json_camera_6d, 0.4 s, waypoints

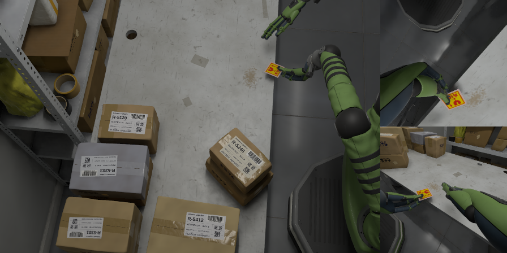R 435 -384 1924, 27 68 68, -96 25 14, 31, tips 62 122 84, 27 162 112, 4 173 119. L 374 -236 1916, -78 -19 59, -43 -53 -73, 0, tips 15 -36 146, 23 -48 144, 6 -50 143. Camera 1736, -6 -39 -92
{"right": {"position": [0.435, -0.384, 1.924], "rotation": [0.072, 0.687, -0.724, -0.959, 0.247, 0.139], "gripper": 0.031, "thumb": [0.062, 0.122, 0.084], "index": [0.027, 0.162, 0.112], "middle": [0.004, 0.173, 0.119]}, "left": {"position": [0.374, -0.236, 1.916], "rotation": [-0.453, 0.828, -0.331, -0.429, -0.528, -0.733], "gripper": 0.000, "thumb": [0.015, -0.036, 0.146], "index": [0.023, -0.048, 0.144], "middle": [0.006, -0.050, 0.143]}}

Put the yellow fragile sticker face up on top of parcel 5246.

{"right": {"position": [0.435, -0.384, 1.924], "rotation": [0.072, 0.687, -0.724, -0.959, 0.246, 0.139], "gripper": 0.031, "thumb": [0.062, 0.122, 0.084], "index": [0.027, 0.163, 0.112], "middle": [0.004, 0.173, 0.119]}, "left": {"position": [0.323, -0.166, 1.790], "rotation": [-0.451, 0.830, -0.328, -0.549, -0.548, -0.630], "gripper": 0.000, "thumb": [0.016, -0.046, 0.145], "index": [0.022, -0.042, 0.141], "middle": [0.005, -0.046, 0.141]}}
